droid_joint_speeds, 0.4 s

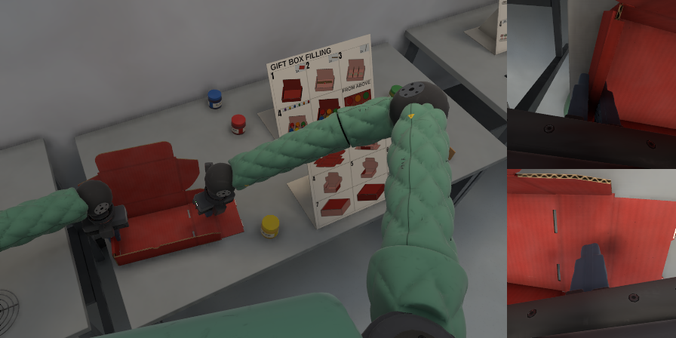R joints 89 41 -123 112 -115 48 -110, 686 -135 35, 17 17 -97, 21 -97 -14, 0. L joints 74 42 -101 107 72 -73 66, 693 145 37, 0 0 -100, -5 -100 0, 9. Torso joints 782. Base. Camera 66 -16 1076, 56 -23 -80, -34 -94 4

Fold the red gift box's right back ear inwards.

[-0.06, 0.13, 0.05, 0.05, -0.23, -0.15, 0.12, 1.00, 0.00, 0.00, 0.00, 0.00, 0.00, 0.00, 0.00, 0.95, 0.000, 0.000, 0.000, 0.000]
